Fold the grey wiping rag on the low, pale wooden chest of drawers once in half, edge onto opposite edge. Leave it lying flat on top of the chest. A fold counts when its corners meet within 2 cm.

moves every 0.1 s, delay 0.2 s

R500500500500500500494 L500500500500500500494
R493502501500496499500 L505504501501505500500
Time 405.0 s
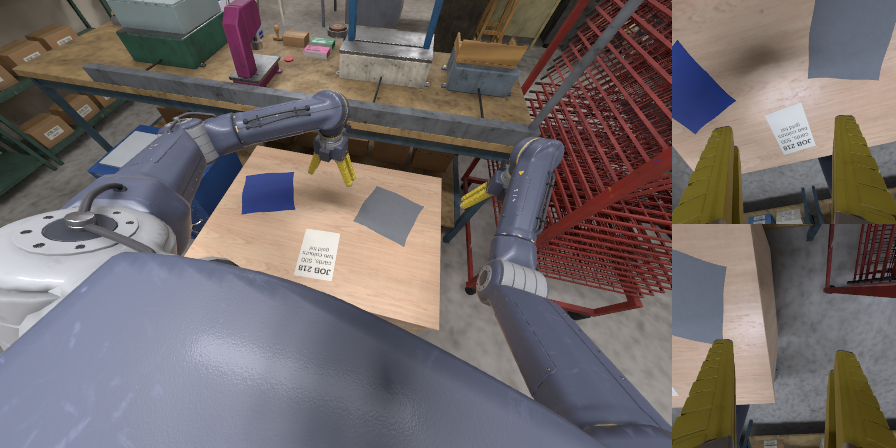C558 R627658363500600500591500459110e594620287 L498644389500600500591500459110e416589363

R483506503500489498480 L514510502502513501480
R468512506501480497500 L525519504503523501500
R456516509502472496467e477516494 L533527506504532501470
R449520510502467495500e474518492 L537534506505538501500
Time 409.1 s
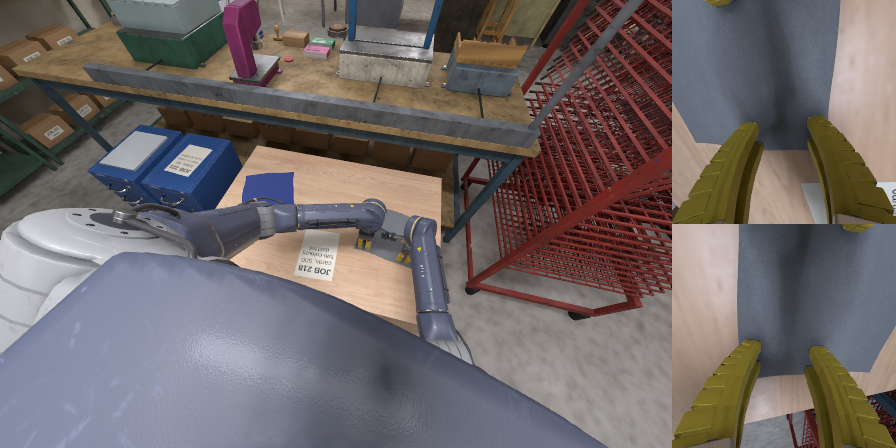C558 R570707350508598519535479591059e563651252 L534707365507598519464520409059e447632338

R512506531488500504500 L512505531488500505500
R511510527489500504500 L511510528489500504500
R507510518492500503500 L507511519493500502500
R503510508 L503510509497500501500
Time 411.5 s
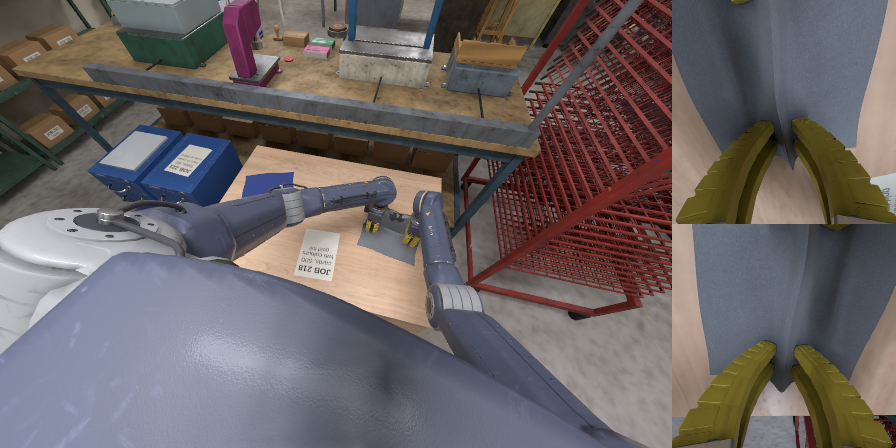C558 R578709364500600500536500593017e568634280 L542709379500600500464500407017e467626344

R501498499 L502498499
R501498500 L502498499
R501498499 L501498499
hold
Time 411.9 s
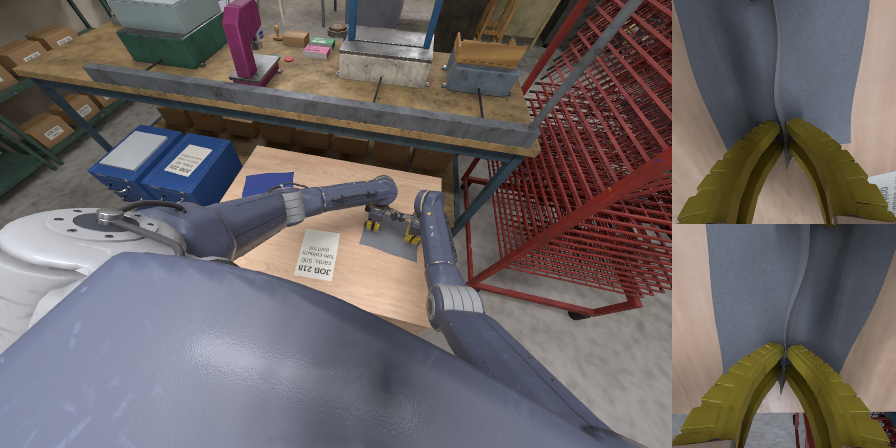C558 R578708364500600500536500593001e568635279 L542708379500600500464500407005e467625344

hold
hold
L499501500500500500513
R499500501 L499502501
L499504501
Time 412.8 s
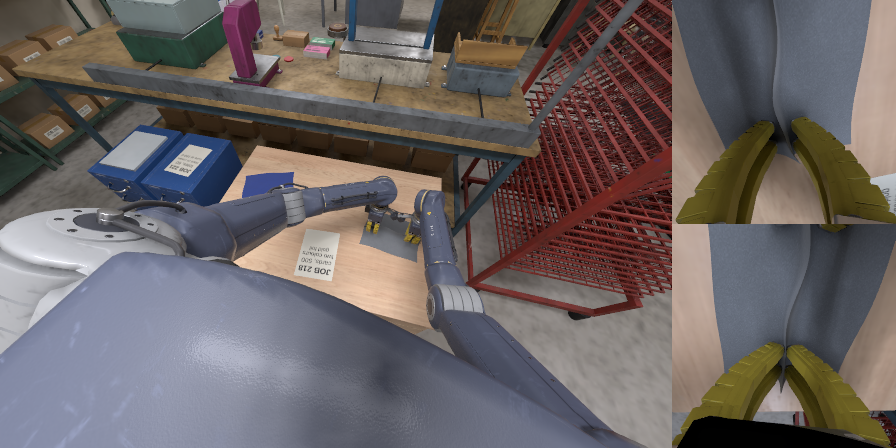C558 R578707364500600500536500593001e568635279 L542709379500600500464500407020e467626344

R498500500 L499500501500500500490
R498500501 L498499501
R499500501 L498498501500500500490
R499500501 L499498500500500500496
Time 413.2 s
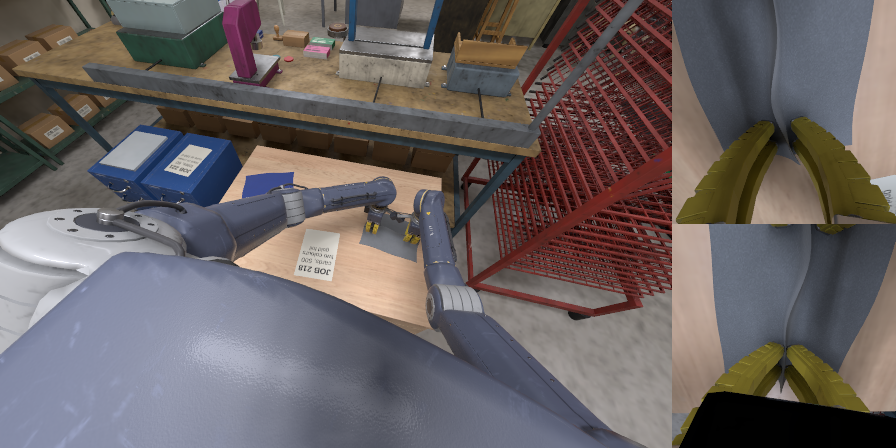C558 R577707364500600500536500593001e568635279 L541710379500600500464500407016e467626343

R498500500 L499498501500500500490
L499497501
R498500501 L498497501
L499497500
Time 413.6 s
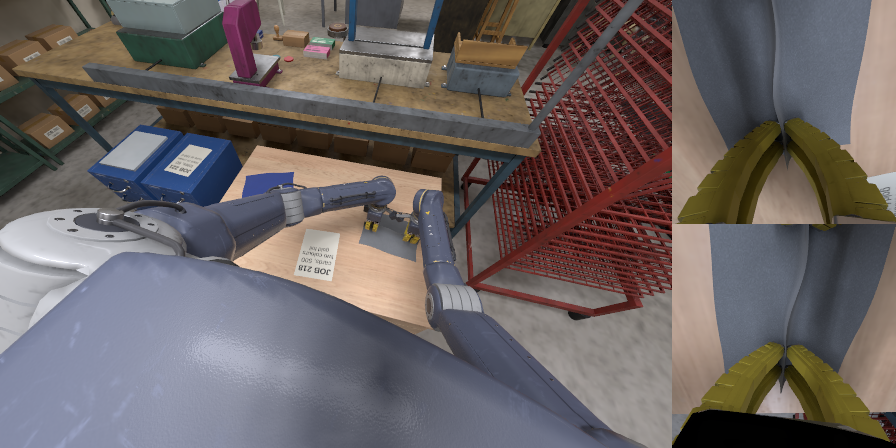C558 R577707364500600500536500593001e568635280 L541709379500600500464500407002e466626344

L499498500
R499500500 L499498500
R498500500
L499499500
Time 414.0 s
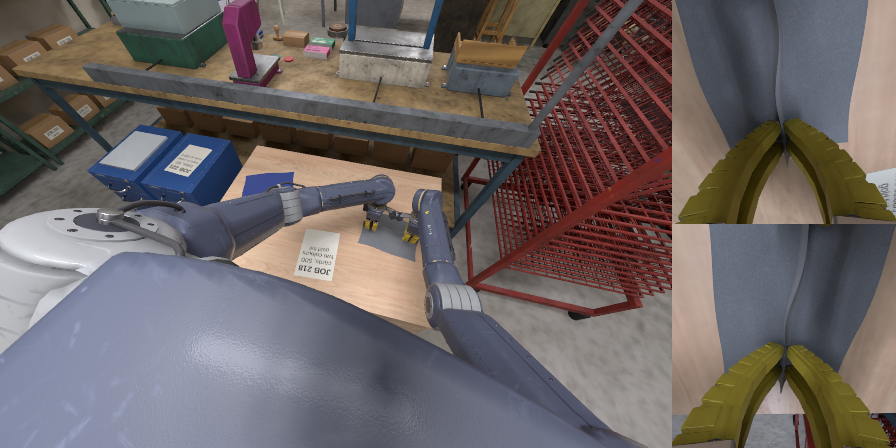C558 R577707364500600500536500593001e567634280 L540708379500600500464500407001e465625344

hold
hold
hold
R500496500 L500497500
R500492500 L500492500
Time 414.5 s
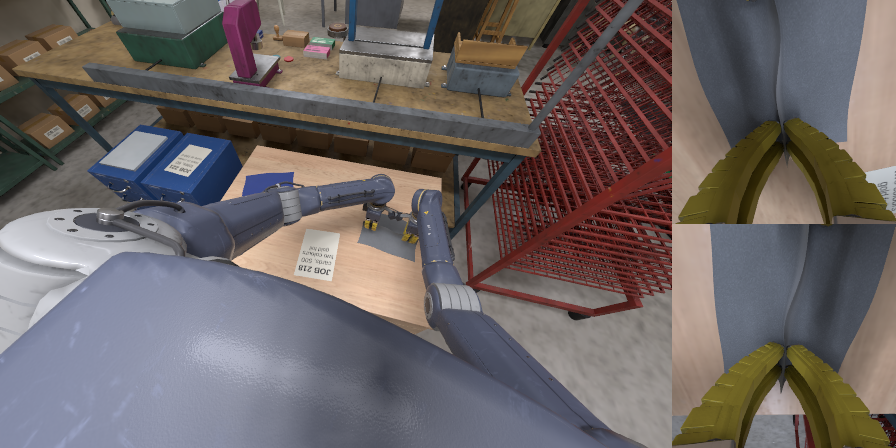C558 R576707364500600500536500593001e567634280 L540708379500600500464500407001e465625344

R501485501 L501484502
R501479502 L501478503
R502472505502500500500 L502472505502500499500
R503467508503500499500 L502468506504500498500
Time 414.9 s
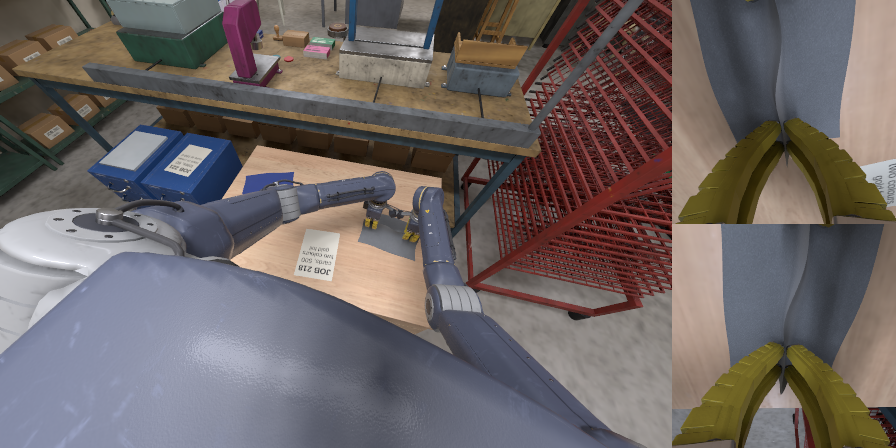C558 R576703365500600500536500593001e567635279 L540703380500600500464500407001e464624345

R504464510505500498500e510499499 L504465510505500498500
R505465512506500497500e511498500 L504465513506500498500
R505470512507500497500 L506469512506500498500
R505476512506500498500 L504476511506500498500
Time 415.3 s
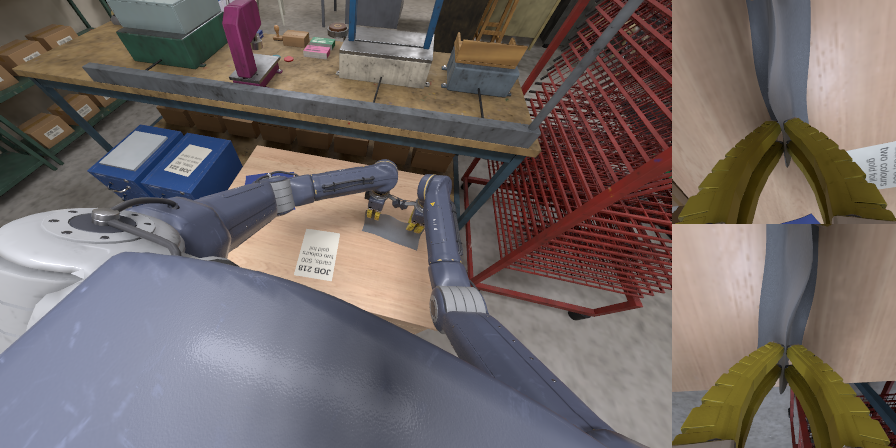C558 R577689368502600506536494593001e570635279 L541690383502600506464506407001e460621349

R502487507504500499500 L503487508504500498500
R501495503 L501496503
hold
hold
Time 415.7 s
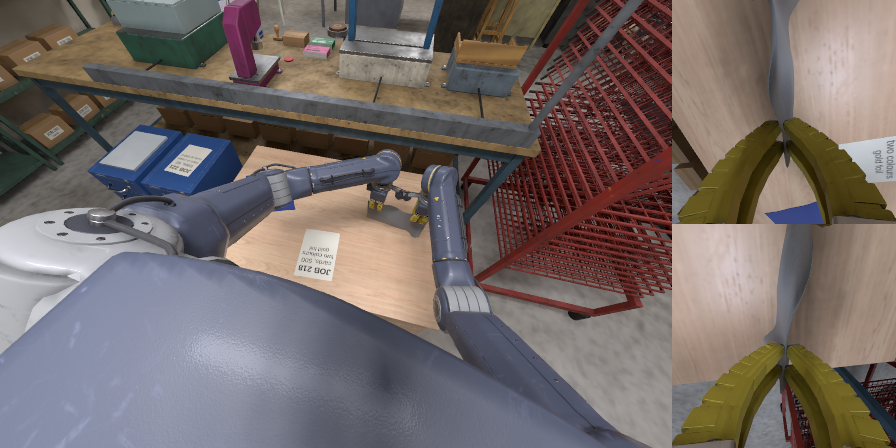C558 R579681372505599513536486592001e572635279 L543681387505599513464514408001e458617352

hold
hold
hold
hold
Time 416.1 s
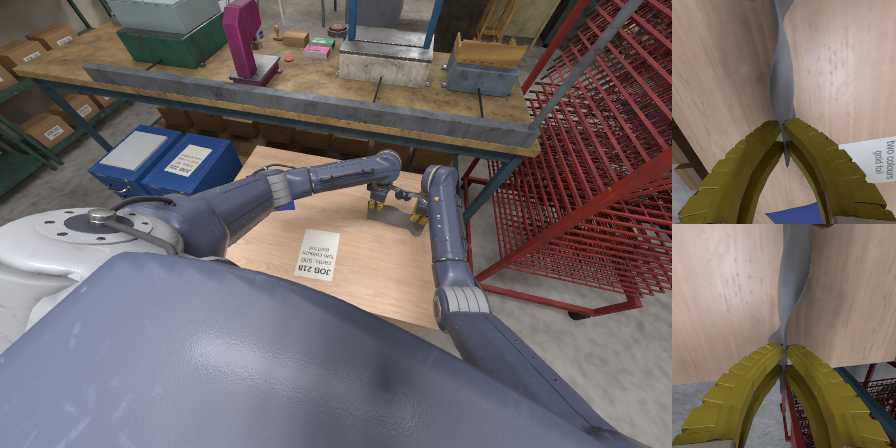C558 R579681372505599513536486592001e572635279 L543681387505599513464514408001e458617352

hold
hold
hold
hold
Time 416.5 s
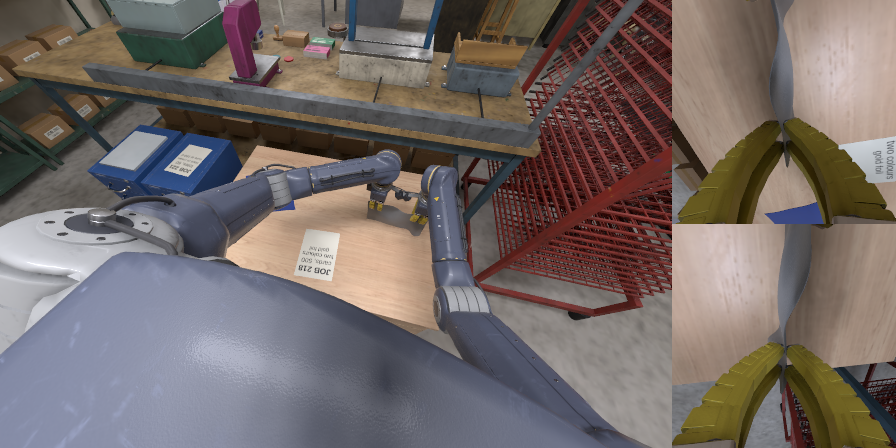C558 R579681372505599513536486592001e572635279 L543682387505599513464514408001e458617352

hold
hold
hold
hold
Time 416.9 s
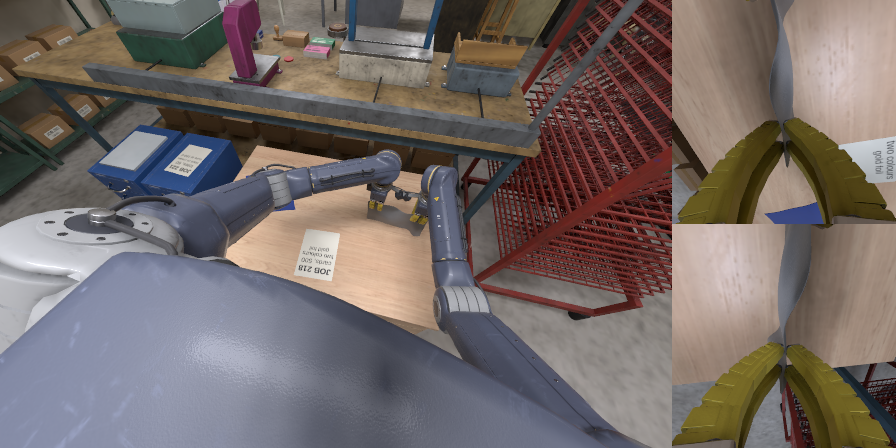C558 R579681372505599513536486592001e572635279 L543682387505599513464514408001e458617352

hold
hold
hold
R498505495504500498500 L498505495505500499500
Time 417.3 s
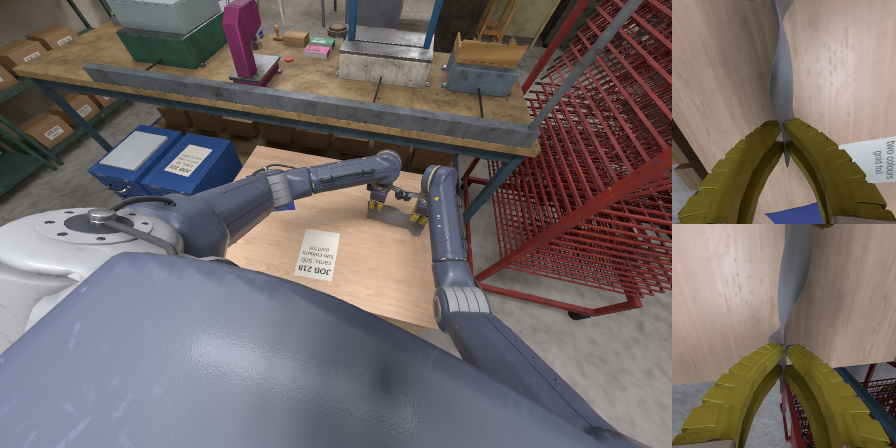C558 R579681372505599513536486592001e572635279 L543682387505599513464514408001e458617352

R496511489509500496500 L495511489510500497500
R493521480513500495500 L492520481513500495500
R491527476515500494500e476535445 L490526477515500494500
R488533470516500494500e472534437 L489533470516500493500
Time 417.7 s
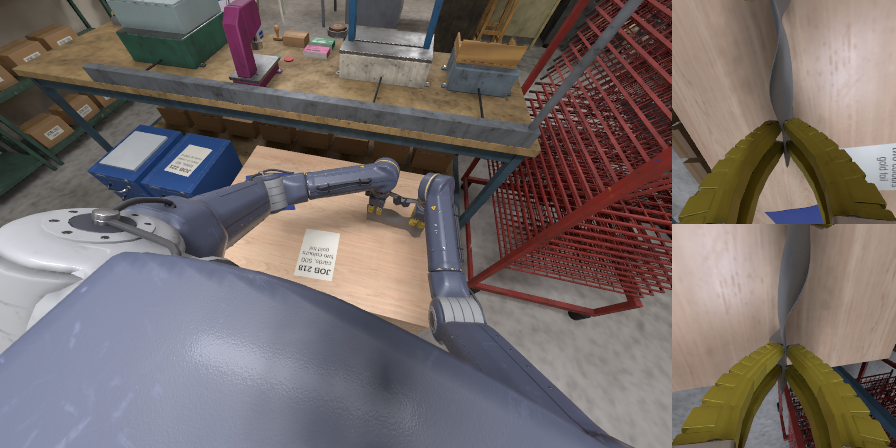C558 R578684369508597521535477591001e570639274 L542684384508597521465523409001e455620350

R487536468516500494500e469530435 L488536467516500493500
R487536468515500494500e470524438 L487536468514500494500
R488533469513500495500 L488533469512500495500
R489525473510500496500 L490525473510500496500
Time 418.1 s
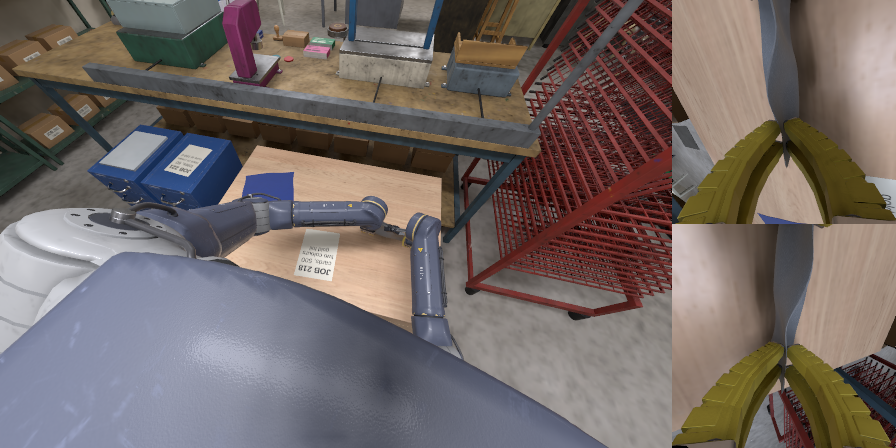C558 R573699355517588543532453582001e556654244 L536700370517588544468547417001e442633336

R491518478508500497516 L492517478508500497516
R494510485 L494510486505500499500e493506490
R497506490502500499526 L495505491502500500526
R499501495 L498501496
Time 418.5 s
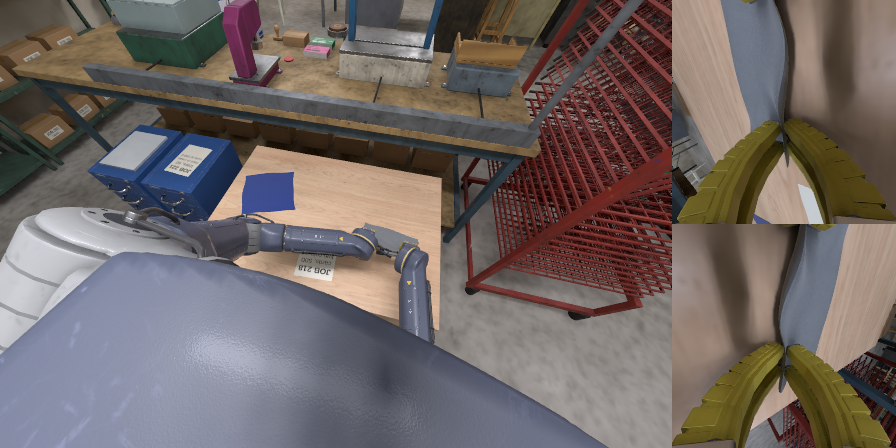C558 R569707346520582553530443577001e549658228 L533708361521582553470557423006e437639328

R499499497 L498500495
R499497498498500501500 L497501493497500501500
R498498496495500502500 L497501494495500502500
R497500492489500504500 L497500493489500504500
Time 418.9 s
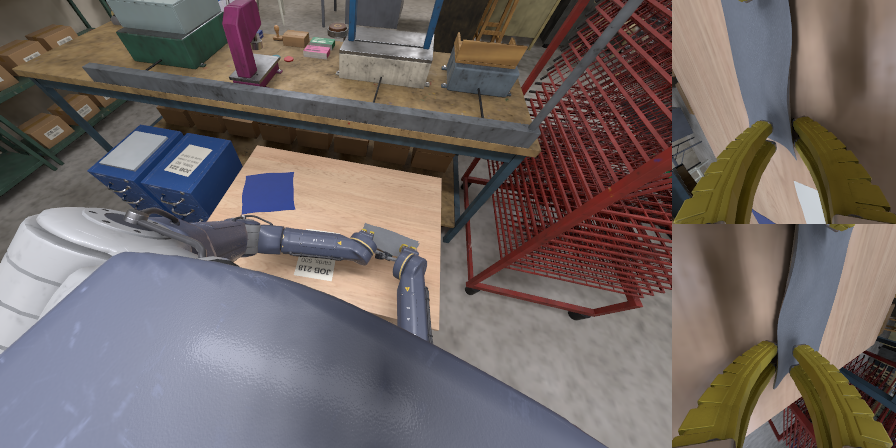C558 R569707345521581554529442576023e548658227 L532707360521582554471558424025e436639328

R496499490484500506500 L496500490484500506500
R496500490482500507500e517496524 L496501490482500507500
R496502490481500507500e519495526 L497503489481500508500
R498505492480500507500e520493530 L498504492481500508500
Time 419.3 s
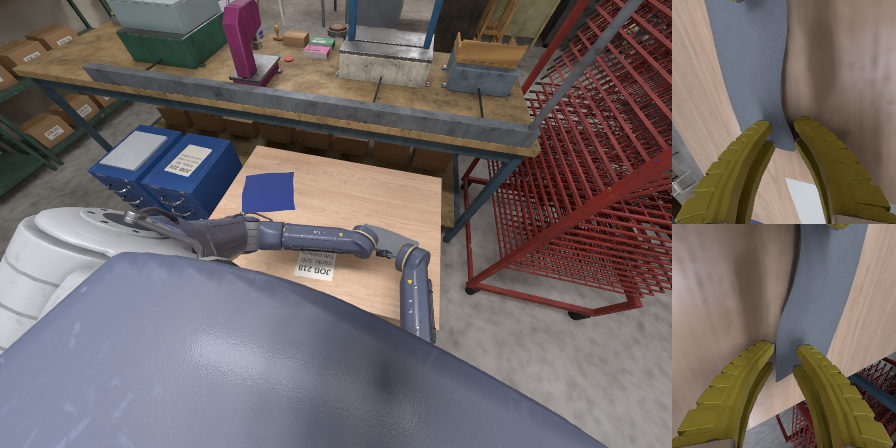C558 R567706341515590540533457584027e550657231 L531707356516590540468543416027e437638330

R497505495480500508500e520491534 L498505495481500507500
R498505497481500508500e521489535 L498505496481500507500
R499504498483500507500 L499504497482500507500
R500502499489500505500 L500502499489500504500
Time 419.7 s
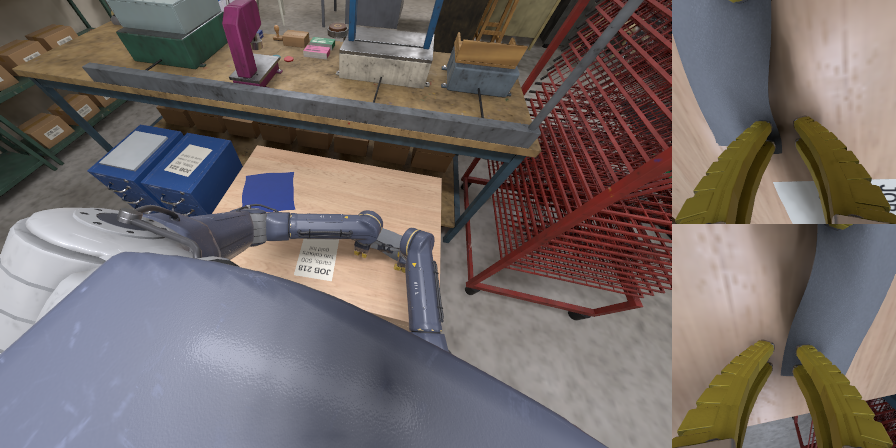C558 R566709338506599515536484592027e557655242 L530709353506599515465516408027e441635334

hold
hold
R500500500
L500500500
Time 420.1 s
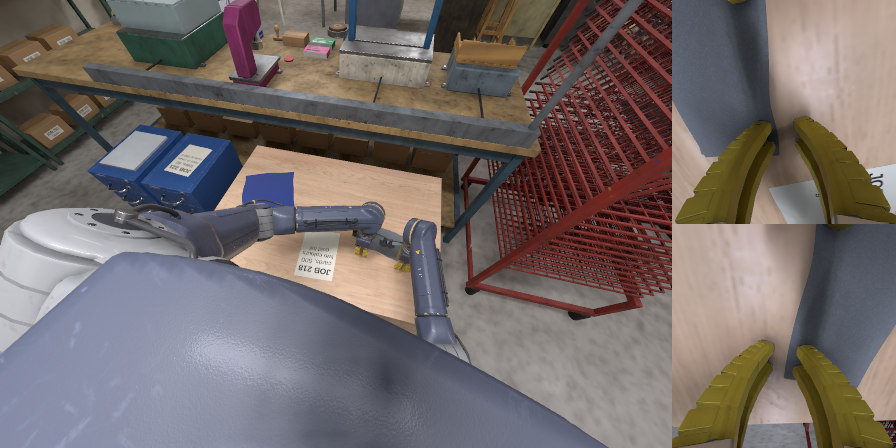C558 R566709338500600502536498593027e562652250 L530710353501600502464502407027e446633337

hold
R500500500499500500500
L500500500499500501500
R500497500498500500513 L500497500498500501513
R501489499 L499488501
R504478499499500501540 L496478502499500500540
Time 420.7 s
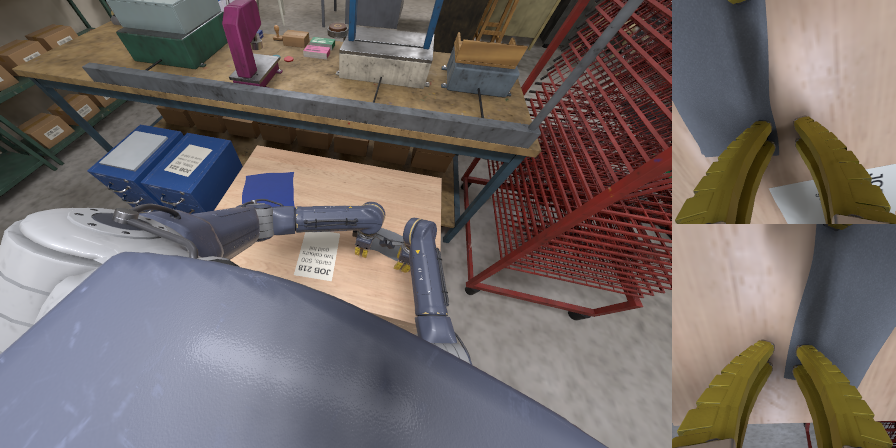C558 R566709338501600501536499593027e563652251 L529710353500600502464502407027e446633337

R511467499500500501540e524497501 L491467506500500500540
R519459500500500500540e535494504 L486460512500500500540
R526456501500500500540e542491507 L481456518500500500540
R530459501500500500540e543488508 L479459521499500501540
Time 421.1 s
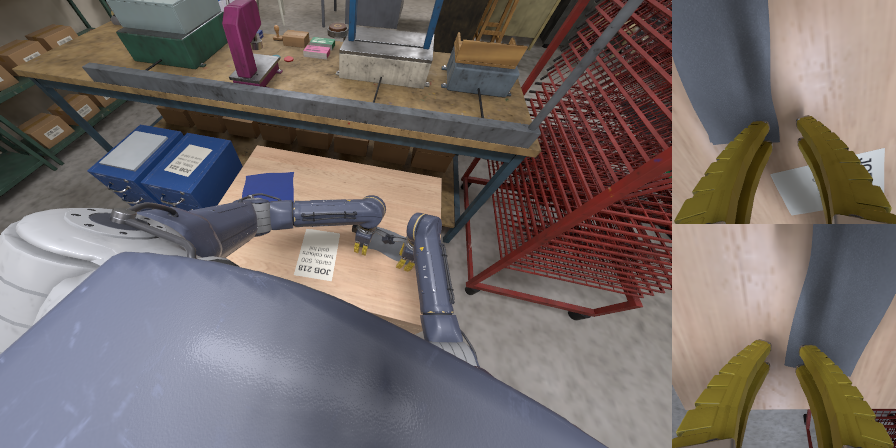C558 R569699337500600500536500593047e572650252 L527699354500600501464501407046e441628342

R528469501499500501540 L481469519499500501540
R521480501499500501529 L486480515499500500530
R511490501 L492490508
L497496503
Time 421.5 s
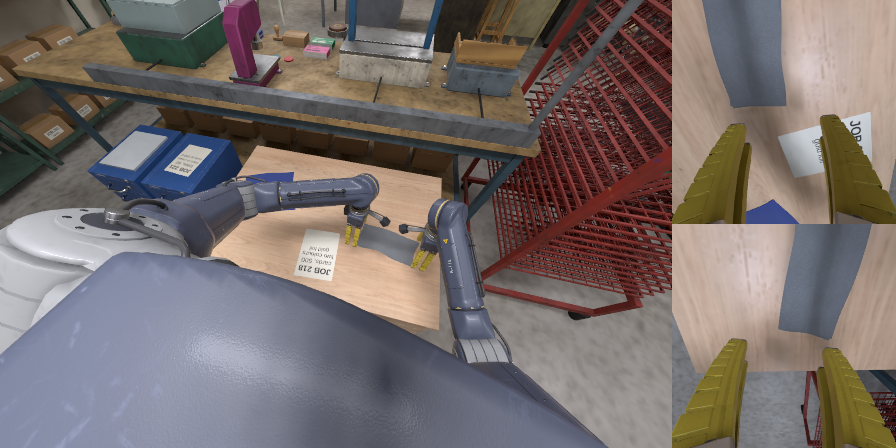C558 R578685338500600501536499593095e584647254 L520685361500600500464500407093e435621347

L500500500500500501500
hold
hold
hold
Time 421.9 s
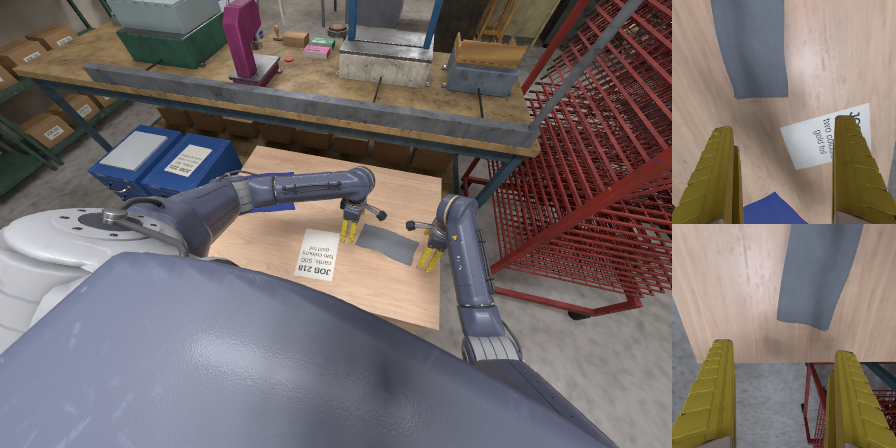C558 R581683338500600500536500593110e587646255 L518683363500600500464500407110e433619349

hold
hold
hold
hold
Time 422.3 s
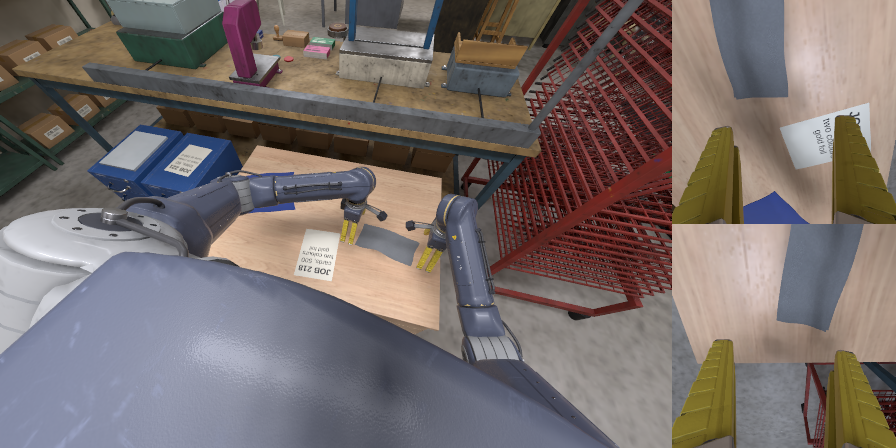C558 R581683338500600500536500593110e587646255 L518683363500600500464500407110e433619349

hold
hold
hold
hold
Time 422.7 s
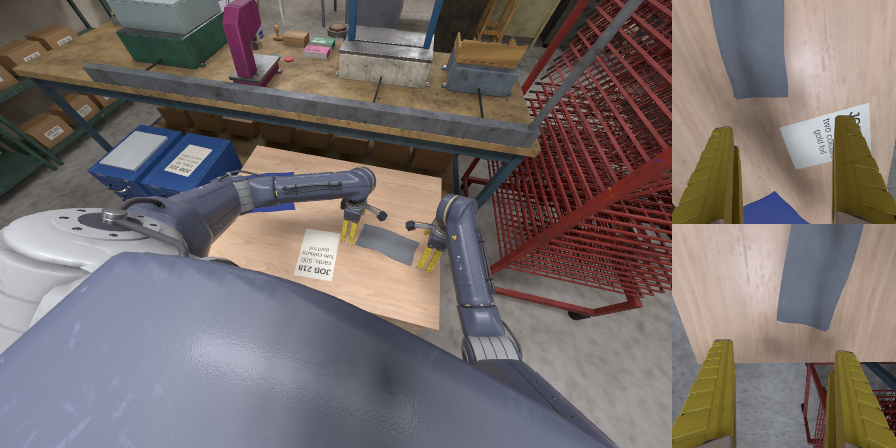C558 R581683338500600500536500593110e587646255 L518683363500600500464500407110e433619349

done
